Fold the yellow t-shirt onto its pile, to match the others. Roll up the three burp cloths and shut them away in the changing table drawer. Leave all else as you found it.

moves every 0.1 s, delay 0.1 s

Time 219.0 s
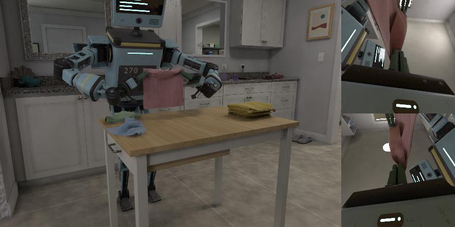C511 R469503555572448546452510587002e362498547 L515502579423447464548490413003e571502669

R496500503515500508500 L496500503515500508500
R496500503515500508500 L496500503515500508500
R496499503515500508500 L496500503515500507500
R496500502515500508500 L496500503515500507500
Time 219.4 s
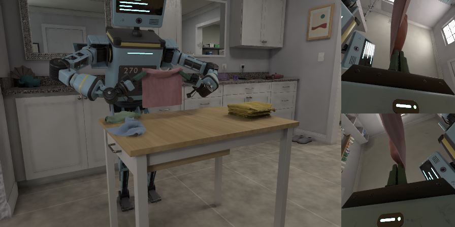C511 R467502556578448535452487587003e355498549 L513503580429447453547513413003e572501675

R496500502514500507500 L497500503514500507500
R498500502509500505500e493496502 L498500502509500505500
Re498496500
hold
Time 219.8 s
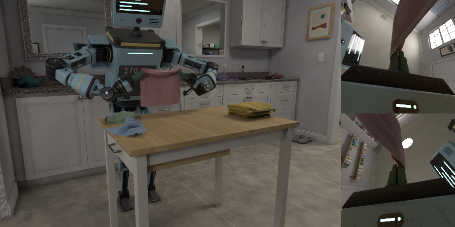C511 R466502557583450527454469583003e352496550 L512502582433450445546531417003e573500679

R500501500
hold
hold
hold
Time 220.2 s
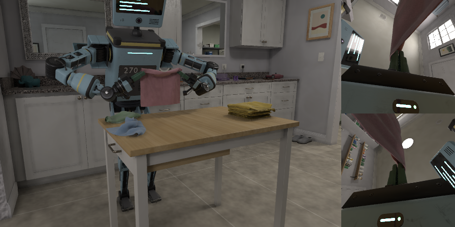C511 R466502557583450527454469583003e352496550 L512502581433450445546531417003e573500679

hold
hold
hold
hold
